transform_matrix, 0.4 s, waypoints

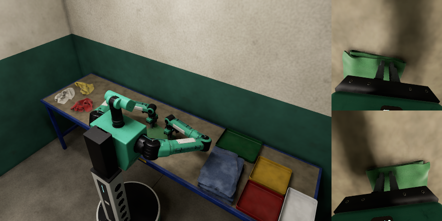R 502 -109 24, 0 0 -100, -99 10 0, 14. L 531 102 25, 0 1 -100, 100 -9 0, 14. Base. Camera -679 -877 1470, 64 44 -63, 57 -82 0
right matrix: -0.103 -0.995 -0.001 0.502 -0.995 0.103 0.004 -0.109 -0.003 0.002 -1.000 0.024; gripper: 0.014
left matrix: 0.093 0.996 0.002 0.531 0.996 -0.093 0.005 0.102 0.005 0.002 -1.000 0.025; gripper: 0.014
base: 0.000 0.000 0.000

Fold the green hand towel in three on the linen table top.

right matrix: -0.105 -0.994 -0.001 0.507 -0.994 0.105 0.003 -0.111 -0.003 0.001 -1.000 0.024
left matrix: 0.092 0.996 0.003 0.536 0.996 -0.092 0.003 0.103 0.003 0.003 -1.000 0.025
